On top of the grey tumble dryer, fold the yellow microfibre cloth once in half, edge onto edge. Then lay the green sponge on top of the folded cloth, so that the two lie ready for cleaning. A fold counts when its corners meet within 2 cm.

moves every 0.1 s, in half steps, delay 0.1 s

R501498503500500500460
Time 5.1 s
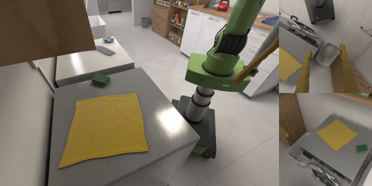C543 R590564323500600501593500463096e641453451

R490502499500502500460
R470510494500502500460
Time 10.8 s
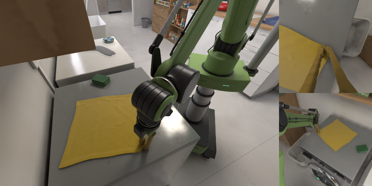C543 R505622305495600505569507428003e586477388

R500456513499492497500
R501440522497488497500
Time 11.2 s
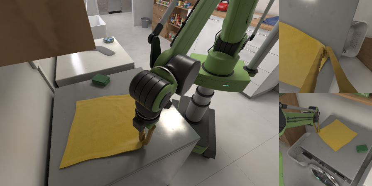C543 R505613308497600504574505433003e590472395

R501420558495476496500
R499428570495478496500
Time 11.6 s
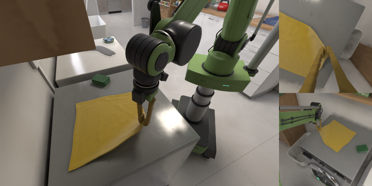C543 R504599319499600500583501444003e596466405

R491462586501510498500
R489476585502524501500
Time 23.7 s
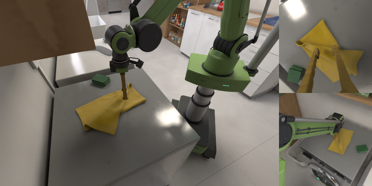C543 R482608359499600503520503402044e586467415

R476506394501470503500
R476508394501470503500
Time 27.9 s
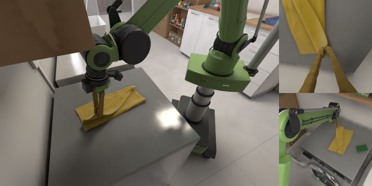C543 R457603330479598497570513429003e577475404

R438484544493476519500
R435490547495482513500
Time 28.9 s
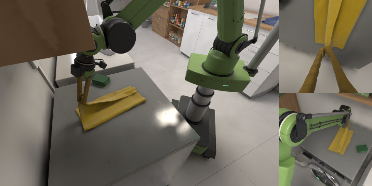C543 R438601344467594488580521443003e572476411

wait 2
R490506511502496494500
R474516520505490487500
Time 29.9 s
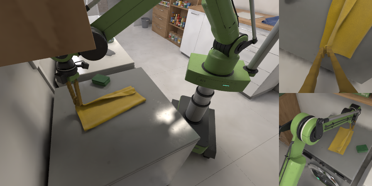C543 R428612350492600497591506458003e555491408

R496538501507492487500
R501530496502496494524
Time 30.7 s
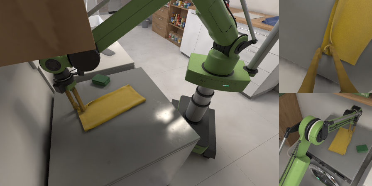C543 R427621349501600500593499463027e547500405

R489490507
R476482513
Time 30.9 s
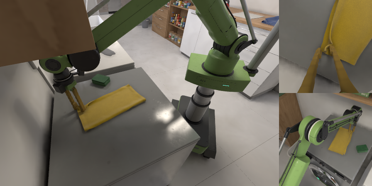C543 R427621349501600500593499463027e547500405

R464484517
R459492519
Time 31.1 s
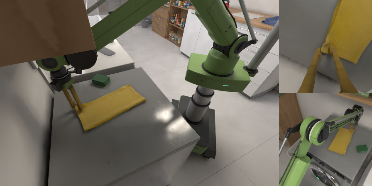C543 R424619351501600500593499463027e546501405

R464508517
R477524511
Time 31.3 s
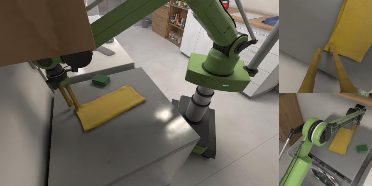C543 R419618352501600500593499463027e543504406

R490522505
hold
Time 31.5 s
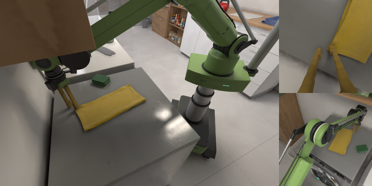C543 R417622353501600500593499463027e541507406

hold
R499502502
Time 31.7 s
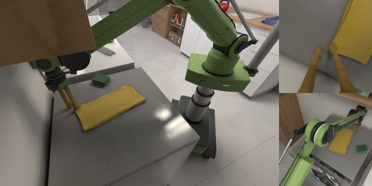C543 R417622353501600500593499463027e541507406

R499500502501500503540
R502486507501500503540
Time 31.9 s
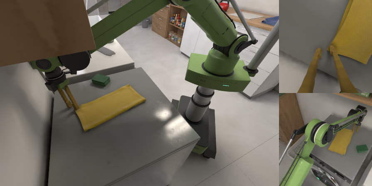C543 R417622353501600500593499463027e541507406

R505464510500498500540
R510450525500486500540
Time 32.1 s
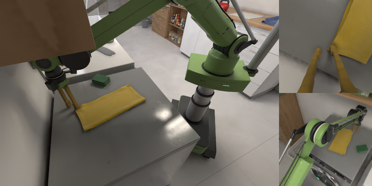C543 R417620354500600500593500463037e541507406

R518452540500472500540
R523460549499464502540
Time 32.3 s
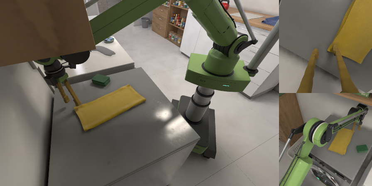C543 R419615356500600500595500470055e543504407

R524472551500462500533
R523480549500462500500
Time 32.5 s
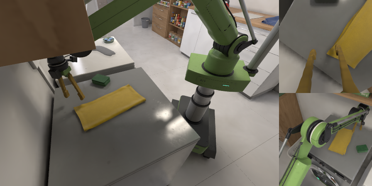C543 R421611362500600500599500483073e546498410

R519486547500460500500
R522486546500460500500
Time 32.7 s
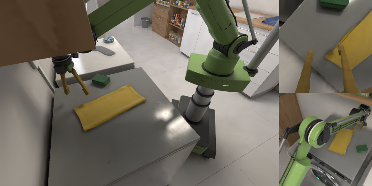C543 R423609367500600499600500497091e549495413

R521490543502462501500
R521492543502462501500
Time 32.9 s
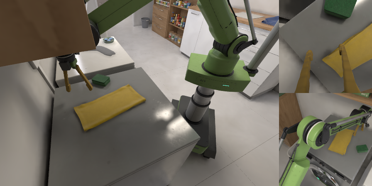C543 R425608371500600499599500512092e551492415

R519492543500462500500
R519494543501462498500
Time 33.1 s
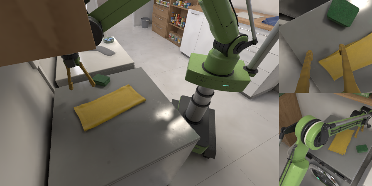C543 R428608376500600500597500526092e553489417

R521494543500460500500
R519496543502460501500
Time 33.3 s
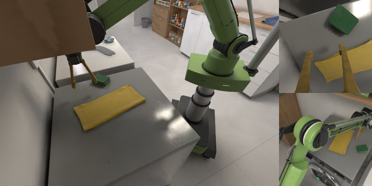C543 R430607380500600500592500540092e554487419

R521494543502462501500
R519498543500462500500
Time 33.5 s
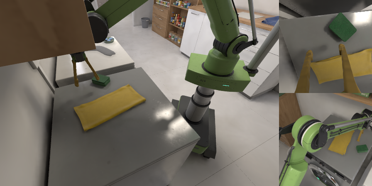C543 R432607384500600500585500553092e556485421

R520498545500462500500
R522498546501462498500
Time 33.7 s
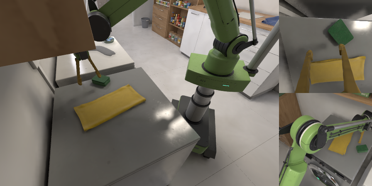C543 R434607389500600499577501564092e558483423

R522498546501462498500
R522498550500462500500
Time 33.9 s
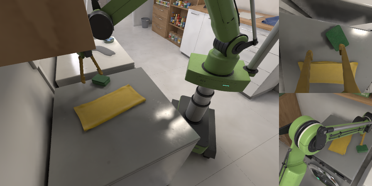C543 R436607394500600500567500574092e560481425

R526500554502462501500
R525502556502464501500
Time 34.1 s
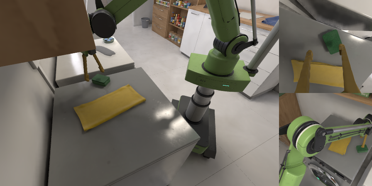C543 R438607399500600499556500583092e561480428

R524504551500470500500
R516502538500480500500
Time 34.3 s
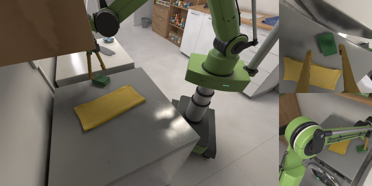C543 R441607404500600500544500590092e563478430

hold
R501500503
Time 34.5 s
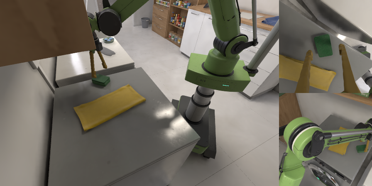C543 R442608408500600499539501592092e565477431

hold
hold
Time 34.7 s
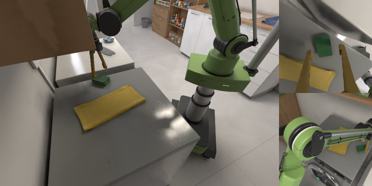C543 R442608408500600500539500592092e565477431

R498512499
R495530496
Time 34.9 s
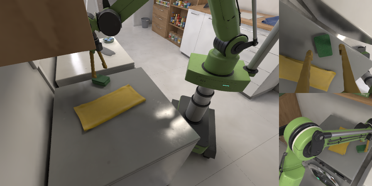C543 R442609407500600500539500592092e564477431

R496544494
R497546497
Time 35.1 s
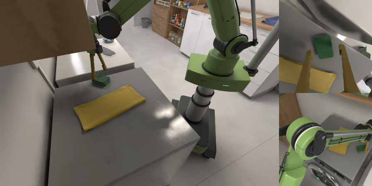C543 R441612407500600500539500592092e563478431

R500544500
R499536502
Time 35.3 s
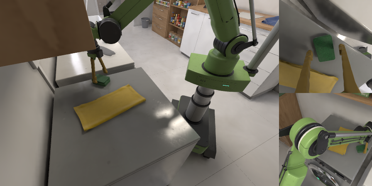C543 R441617406500600500539500592092e560480430

R499522502
hold
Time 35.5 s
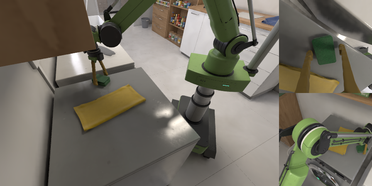C543 R441621406500600500539500592092e558482430

hold
R501498503500500500461
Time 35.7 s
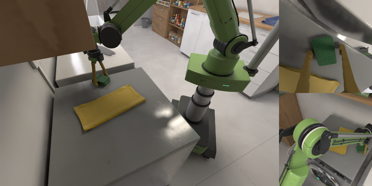C543 R441622406500600500539500592092e558482430

hold
hold
hold
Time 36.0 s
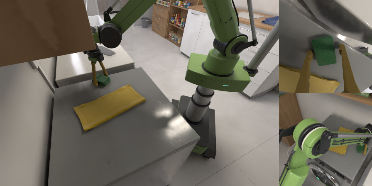C543 R441622406500600500539500592092e558482430

hold
hold
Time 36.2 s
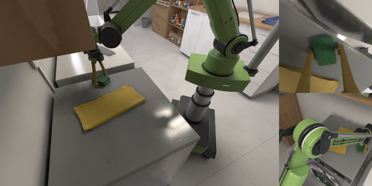C543 R441622406500600500539500592079e558482430

hold
hold
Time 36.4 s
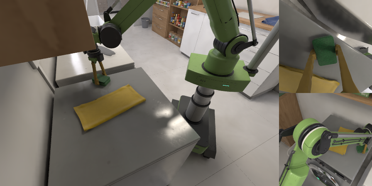C543 R441622406500600500539500592062e558482430

hold
hold
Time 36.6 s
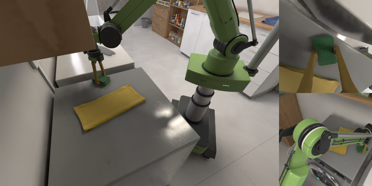C543 R441621406500600500539500592054e558482430

hold
R503486499
R504466495
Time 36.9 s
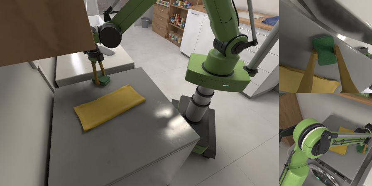C543 R441621406500600500539500592054e558482430

R509452486
R512452477
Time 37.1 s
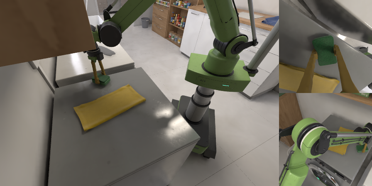C543 R441618406500600500539500592054e559481430

R512466479
hold
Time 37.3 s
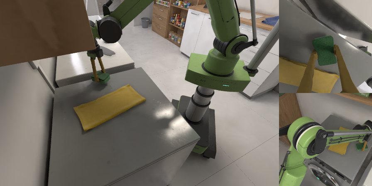C543 R443613403500600500539500592054e562479429

hold
hold
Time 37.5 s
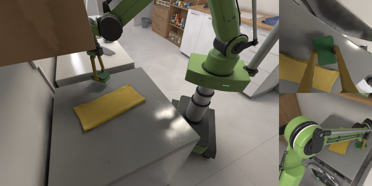C543 R443611402500600500539500592054e564478429

R511490481500508500500
R522480457500516500500
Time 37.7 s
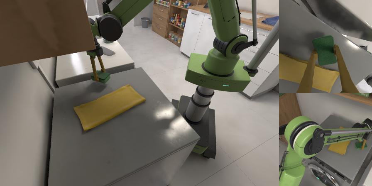C543 R443612402500600500539500592054e564478429

R532478435500524500500
R535482432498530499500
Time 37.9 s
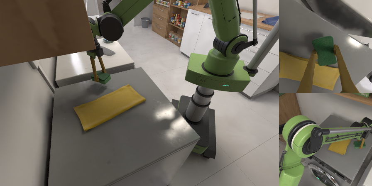C543 R445610397500600500544500590054e565477427

R537488426498536499500
R537492426498538499500
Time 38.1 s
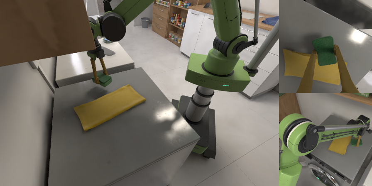C543 R449608390500600500554500584054e568475425

R538498424498538499500
R538504424498536499500
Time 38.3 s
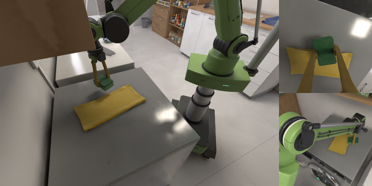C543 R453607382500600500565500576054e570474422

R538516424498534499500
R534526429498530499500
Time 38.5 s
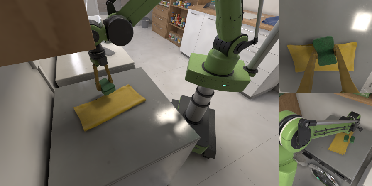C543 R457608373500600500575500567054e572474419

R530532440498520499500
R522534457499510497500
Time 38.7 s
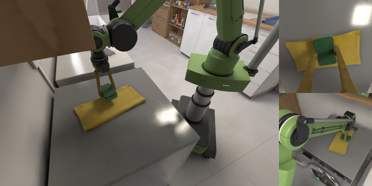C543 R461612364499600500583500556054e572475414

R514534473
R507530486500500500534
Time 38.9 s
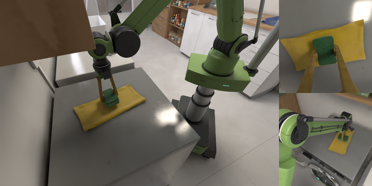C543 R463615360500600500584500554054e572476413

R503518497
R502504501
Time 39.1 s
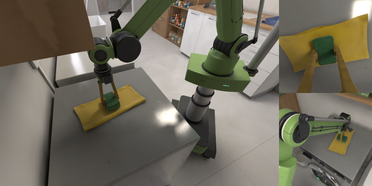C543 R464618358500600500584500554054e570477412

R499498502498500499500
hold
